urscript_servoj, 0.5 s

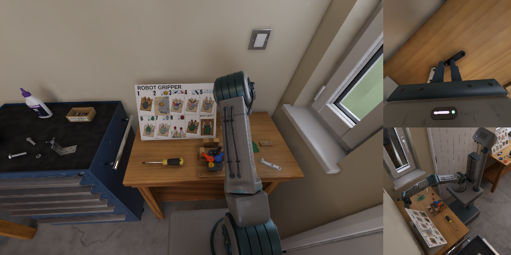R joints -5 52 -32 83 33 44 -2, 666 -174 26, 14 -9 -99, -57 -82 -1, 15. Torso joints 522. Base. Camera 3 146 683, 68 -3 -73, -5 -100 0
servoj([-0.0856, 0.9153, -0.5627, 1.4537, 0.5681, 0.7707, -0.0368])
rq_move(221)
set_torso([0.522])
set_base([0.000, 0.000, 0.0000])

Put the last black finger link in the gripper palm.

servoj([-0.0652, 0.8759, -0.5394, 1.4473, 0.5324, 0.7997, -0.1304])
set_base([0.000, 0.000, -0.0001])
